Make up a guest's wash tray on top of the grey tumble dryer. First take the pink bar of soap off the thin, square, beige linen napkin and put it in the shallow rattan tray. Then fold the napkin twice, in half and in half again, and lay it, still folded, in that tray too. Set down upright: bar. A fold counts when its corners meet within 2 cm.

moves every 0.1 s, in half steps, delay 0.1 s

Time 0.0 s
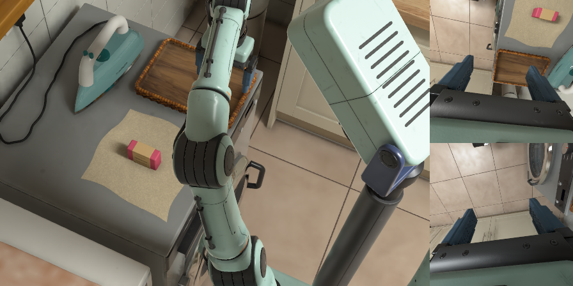C558 R597776432500600500409500541094e622730362 L520764453500600500409500541094e509726382

hold
R511500496 L496504499500496500500
R526500488 L490510497502488502497
R550500477 L481520493502476502500
R571500468 L473530488503466505500
R589500460 L466536487503460505500
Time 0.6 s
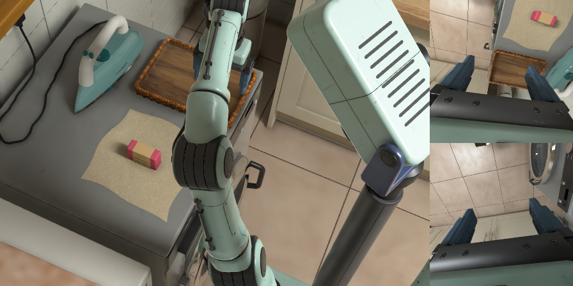C558 R604776428500600500409500541094e626729358 L517767452499600501405498530091e509725379

R599500458 L464540487503456507496
R599500456 L461540488505454507500
R595500459 L463540489505454505500
R578500465 L462540486505454505500
R558498474 L462540486505454505496
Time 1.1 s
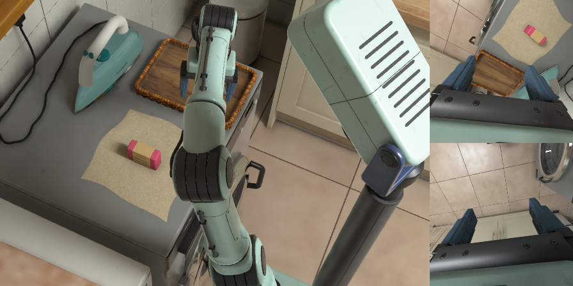C558 R623776420500600500409500541094e633728347 L510775449494600503400494499087e509725374

R535500485 L460540486507454505500
L462540486507454505500
R504500499 L462540486507454505500
L464540487508454503496
L461540488508454503500
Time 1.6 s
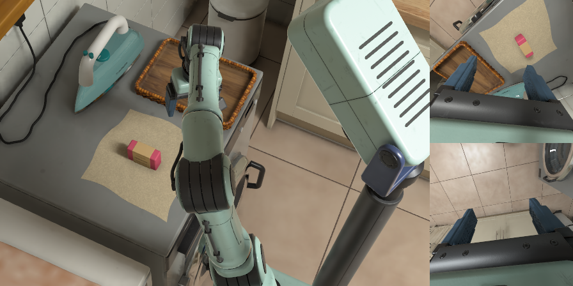C558 R629776417500600500409500541094e635727343 L500785446489599505408492461079e510724368

L462540486510454503500
L462540486510454503500
L462540486510454503495
L462540486510454503500
L461540488510454503500
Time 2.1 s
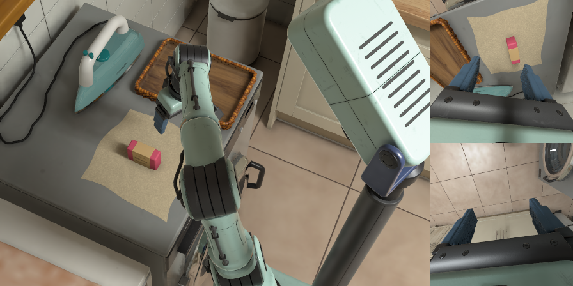C558 R629776417500600500409500541094e635727343 L492794443484598507428493431074e512723366

L462542486512456504500
L461546488512456504494
L463560489512460504500
L465578493512466504500
L470582498510476503500
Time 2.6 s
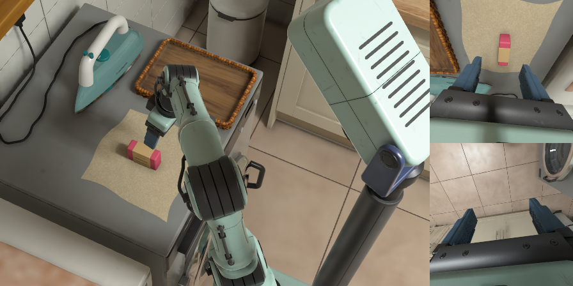C558 R629776417500600500409500541094e635727343 L483806441479597510453499412068e514723367

L480572501505488505500
L490544503
L498522502500500502497
L500506500500500500497
L502500500500500500497
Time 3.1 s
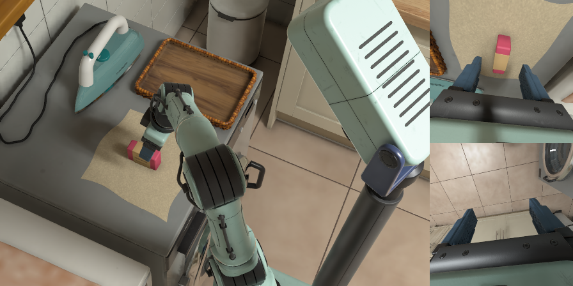C558 R629776417500600500409500541094e635727343 L481816441476597511458500409065e513723372

L500500500
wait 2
L494520501
L489540504
L483560506
L483564508
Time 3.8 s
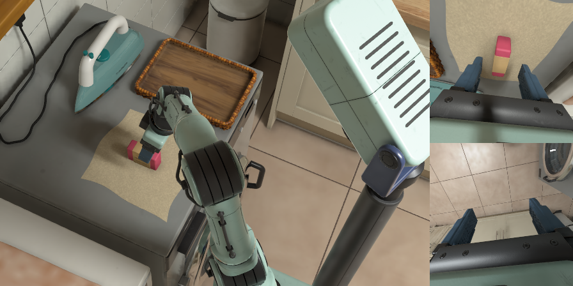C558 R629776417500600500409500541094e635727343 L480820442476597511458500409065e512724374

L483566506
L485564506
L485556506
L489546506
L493530503
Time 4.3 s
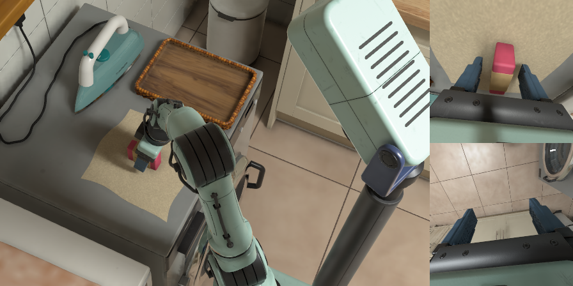C558 R629776417500600500409500541094e635727343 L476835443476597511458500409065e508727385

L498514502
hold
L500500500500502500496
hold
L500500500500500500496
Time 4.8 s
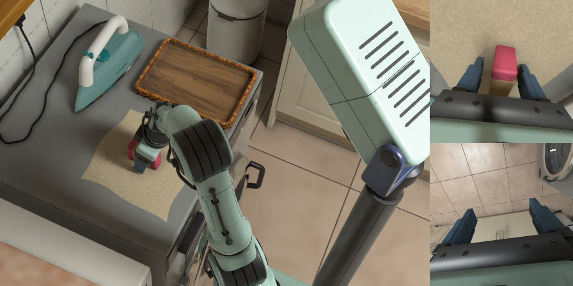C558 R629776417500600500409500541094e635727343 L475836443477597511458500409061e508728387

hold
L500500500500500500496
hold
L500500500500500500496
hold
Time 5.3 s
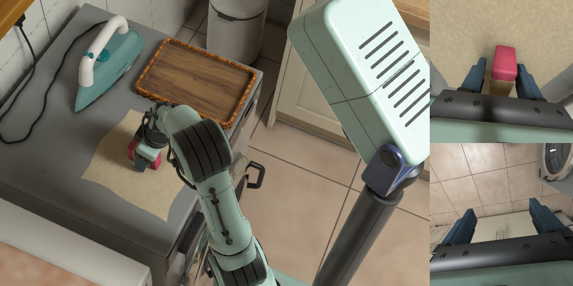C558 R629776417500600500409500541094e635727343 L475836444477597511458500409049e508728387

L500500500500500500496
hold
L500500500500500500496
hold
L500500500500500500496
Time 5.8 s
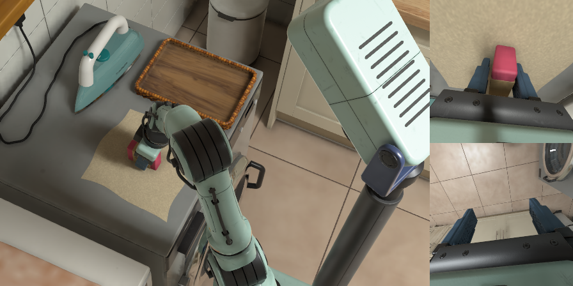C558 R629776417500600500409500541094e635727343 L475836444476597511458500409041e508728387

hold
L500500500500500500496
hold
L500500500500500500496
hold
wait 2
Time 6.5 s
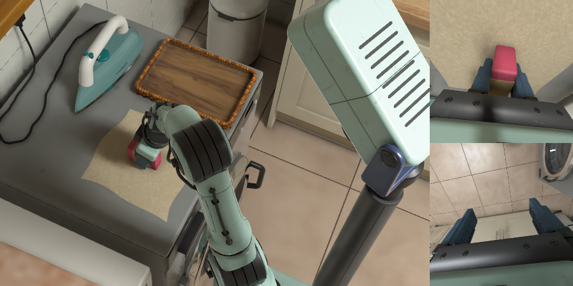C558 R629776417500600500409500541094e635727343 L475836444477597511458500409034e508727387

L500476500
L500452502500502500500
L500424512500510500500
L502414525498520498500
L504430541496532497500
L504458553495540495500
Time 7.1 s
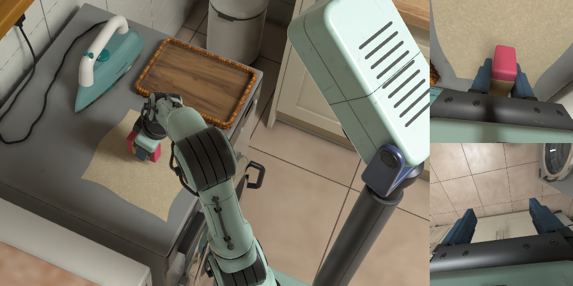C558 R629776417500600500409500541094e635727343 L476824446478597512451500413034e510725380

L505484559495544495500
L505496561495546495500
L505500561496546497500
L507502562496548497500
L505502561498548498500
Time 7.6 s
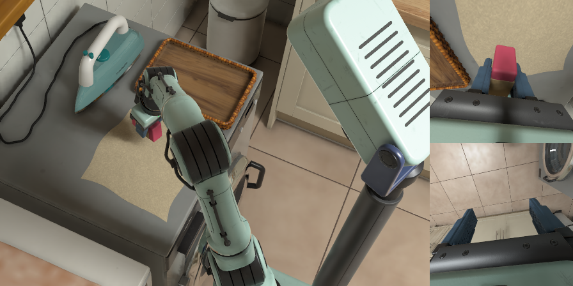C558 R629776417500600500409500541094e635727343 L477820457485598514427499431034e507728387

L505502561499548496500
L505500559500548498500
L505500559500546498500
L507500560502546498500
L507502562502546498500
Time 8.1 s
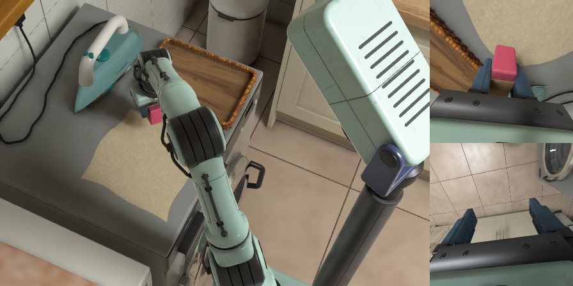C558 R629776417500600500409500541094e635727343 L478821471493598517408499462034e505732397

L505502561502548498500
L505500561504548499500
L505500559504548499500
L505500559506548499500
L505502559506546499500
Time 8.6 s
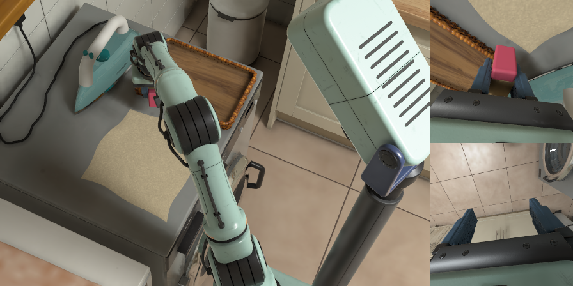C558 R629776417500600500409500541094e635727343 L480821484501598520400501497034e503738406

L507502562506546499500
L507510562508546501500
L509520562508544501500
L508540556506536501500
L509554548504524501500
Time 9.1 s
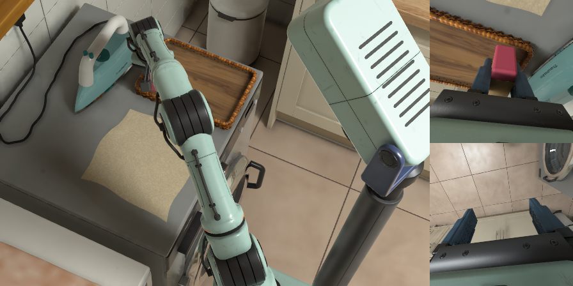C558 R629776417500600500409500541094e635727343 L482824499509597523406501535034e500749418

L507558533504512501500
L507550521
L505530509502502500500
hold
hold
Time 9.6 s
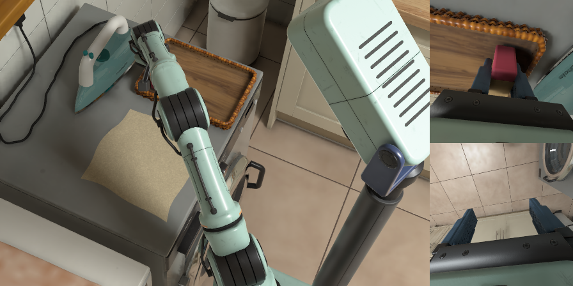C558 R629776417500600500409500541094e635727343 L483834505511597524409500543034e499755423

hold
L500502500
L500506500
L500512500
L500512500
hold
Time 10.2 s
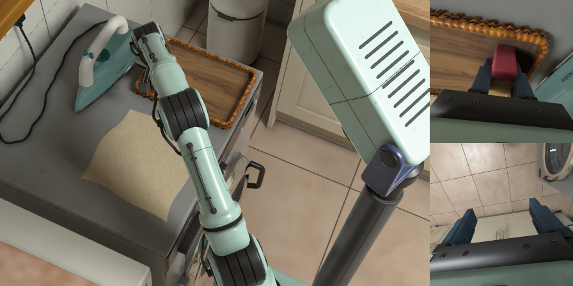C558 R629776417500600500409500541094e635727343 L483835505511597524410500543034e499755423

L500500500
hold
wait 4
L500500500500500500518
hold
hold
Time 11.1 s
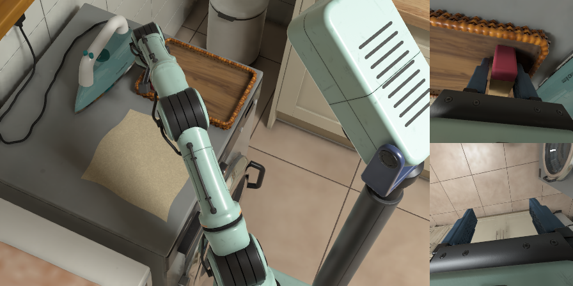C558 R629776417500600500409500541094e635727343 L483835505511597524410500543052e499755423

hold
L500496500
L499476494
L496454487500498500500
L493434479498494500500
L494430473496486497500
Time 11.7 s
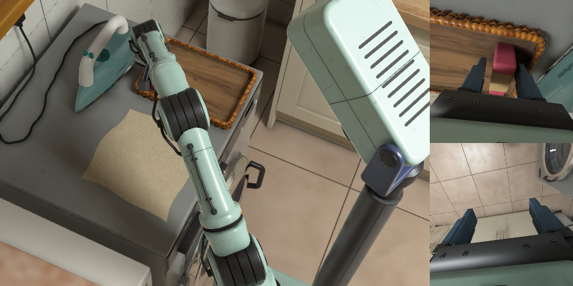C558 R629776417500600500409500541094e635727343 L483830504511597524409500542052e499754422

L496440469493474495500
L501456466489462494500
L503472464487456494500
L505480464487454494503
L507484467487454494500
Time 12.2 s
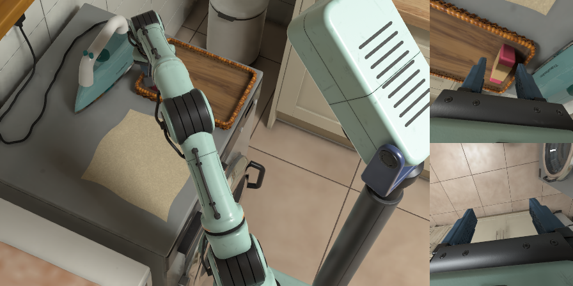C558 R629776417500600500409500541094e635727343 L482820497509598520402505520052e501747417

L505488466488454496500
L505490466488454496500
L503494464488454496500
L505496464488452496500
L503500464488452498500
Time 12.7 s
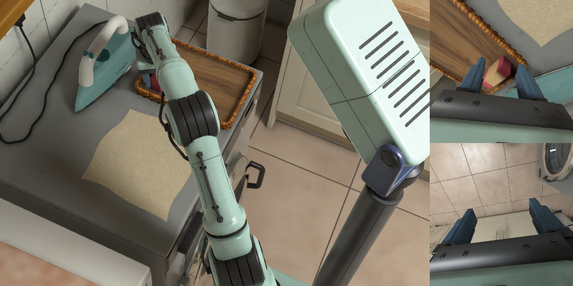C558 R629776417500600500409500541094e635727343 L483817489506599514402509484055e503742413

L505502466490454499500
L503504466490454499503
L503508466490454499500
L501508464490452501500
L501512464490452501500
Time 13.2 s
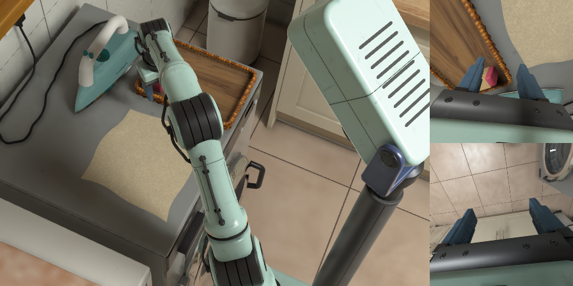C558 R629776417500600500409500541094e635727343 L484818481503600508414507449058e505739409

L503512464490452501500
L501514466490454503500
L501514466492454503500
L503514466492456503500
L501514468493458503500
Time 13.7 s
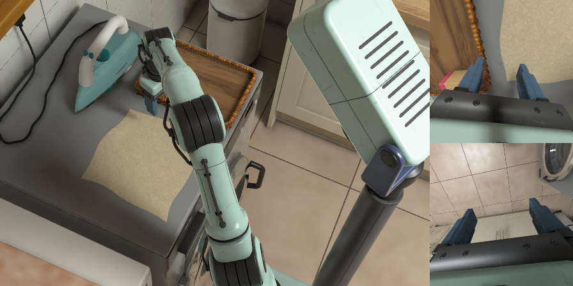C558 R629776417500600500409500541094e635727343 L484821473500600501440501420058e506737406

L501510476493466503500
L500508484496476501500
hold
L501502496
hold
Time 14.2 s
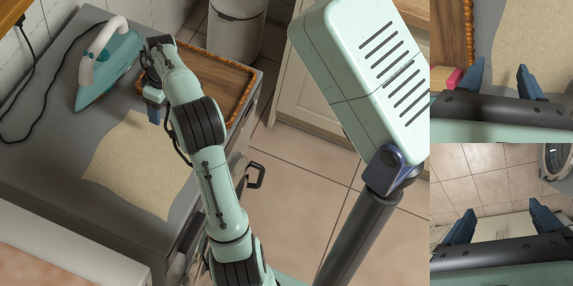C558 R629776417500600500409500541094e635727343 L485823469499600498455498411058e506736405

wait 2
L500522498
L499544496
L499568494
L499572496
L498566498
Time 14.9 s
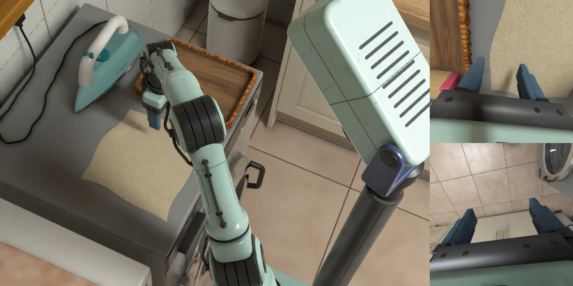C558 R629776417500600500409500541094e635727343 L484829469499600498455497411058e506737406

L500552498
L500532500
hold
hold
L500502500
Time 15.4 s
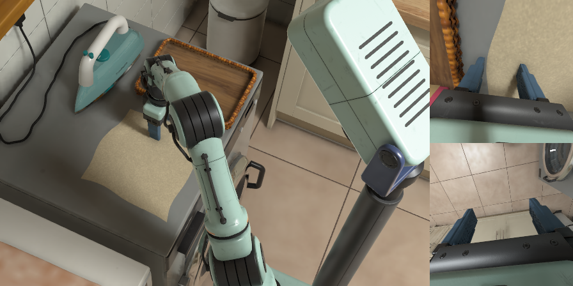C558 R629776417500600500409500541094e635727343 L484839468499600498455498411058e505740410

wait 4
L500504500
hold
hold
L500502500
hold
hold
L497504495
L495504491
L492504485
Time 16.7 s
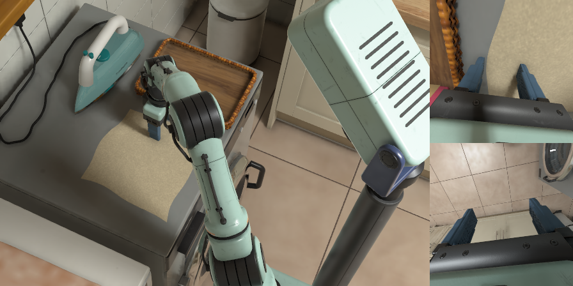C558 R629776417500600500409500541094e635727343 L484839468499600498454498411058e505740410

L490502482498498502500
L491500480
L492496483
L492492485
L494488487
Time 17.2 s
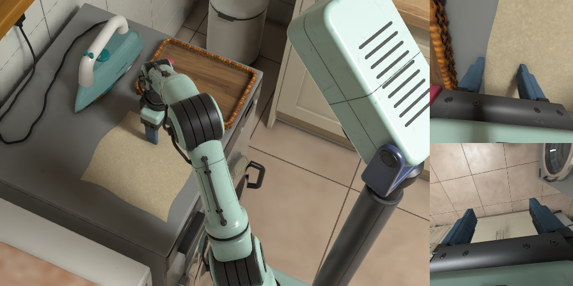C558 R629776417500600500409500541094e635727343 L483839465499600498455497411058e505738408

L492486487
L492484485
L492486483
L494490485500500500481
L499496496
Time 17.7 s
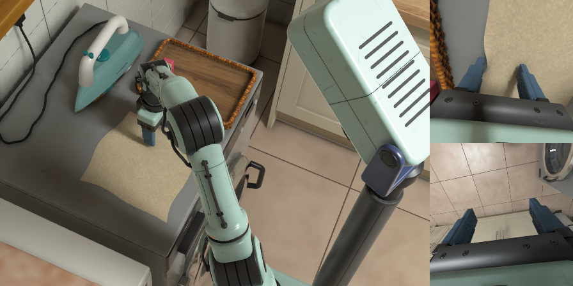C558 R629776417500600500409500541094e635727343 L481836462499600498455497411058e505737405

L503502508500500500473
L509506520
L511510524500500500489
L511510522
L508508517500500500493
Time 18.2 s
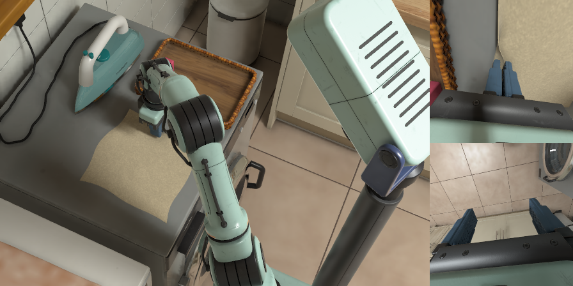C558 R629776417500600500409500541094e635727343 L482837465499600498455497411007e505738407

L508504513
L506504511
hold
L501504504
hold
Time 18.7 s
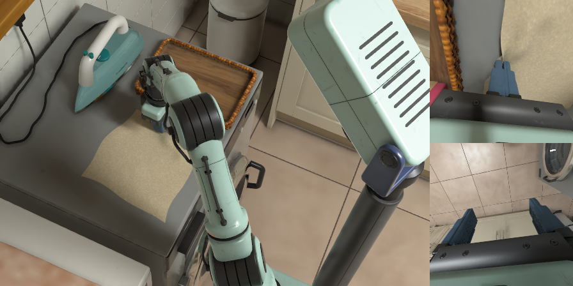C558 R629776417500600500409500541094e635727343 L483837467499600497455497411001e505738408

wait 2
L498498498507500497500
L497490495515500492500
L496480489526500486500
L494472487535502483500
L492468483539502481500
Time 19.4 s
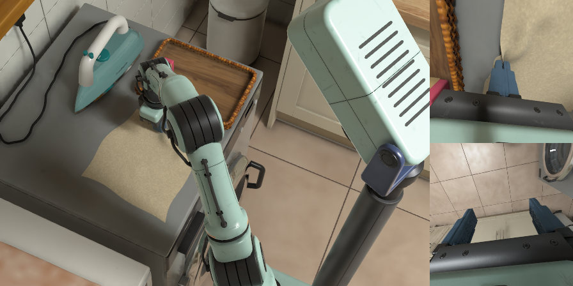C558 R629776417500600500409500541094e635727343 L483835466504600507455508411001e504735402

L489470480539502481500
L487474476539500481500
L486478474537500481500
L484482471537500481500
L484484471535502481500
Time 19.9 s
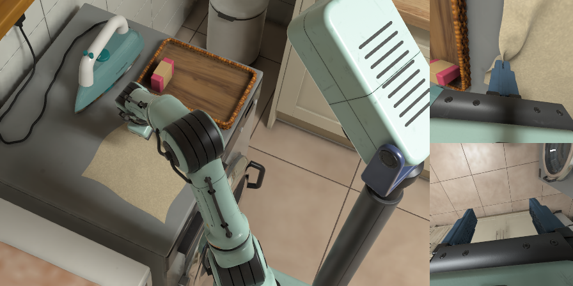C558 R629776417500600500409500541094e635727343 L481830461517593533458537417001e504730392

L484490469535502483500
L484494469533502485500
L482500469530502486500
L482504469528502486500
L482508469524504487500
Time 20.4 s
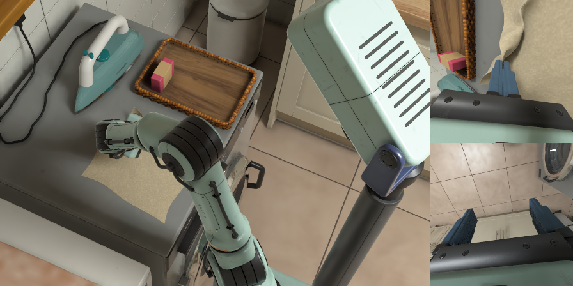C558 R629776417500600500409500541094e635727343 L477828454530577556464563432001e502730390

L483508467522502489500
L483508467517502492500
L483510465515502492500
L483512465511502494500
L481512463509502495500
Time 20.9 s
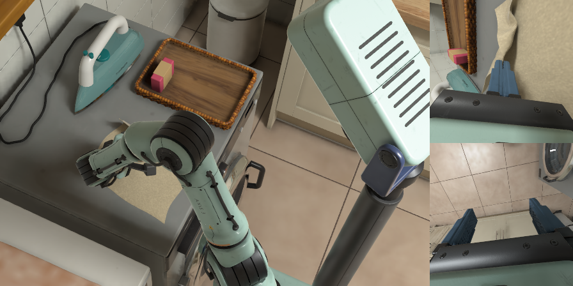C558 R629776417500600500409500541094e635727343 L473829448535567566468575442001e499733394

L481510463507502497500
L481508463
L479508463502502498500
L479508461
L479508461500502498500
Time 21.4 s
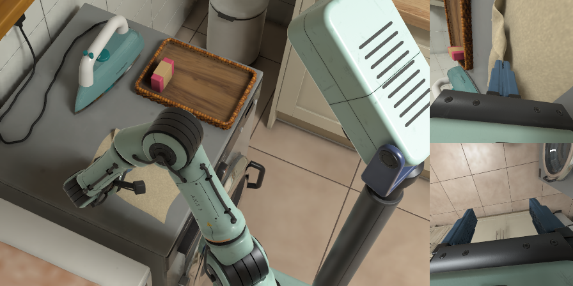C558 R629776417500600500409500541094e635727343 L469831439538562568469578446001e494738398

L481506461500502500500
L481506461500504500500
L481506461
L479508461
L479508463500502500500
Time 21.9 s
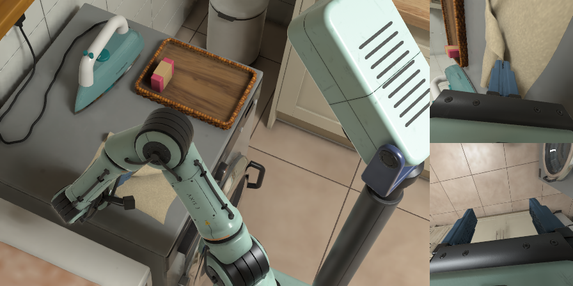C558 R629776417500600500409500541094e635727343 L464833430539562568468578447001e490741400

L481508463
L483506467
L489504478
hold
hold
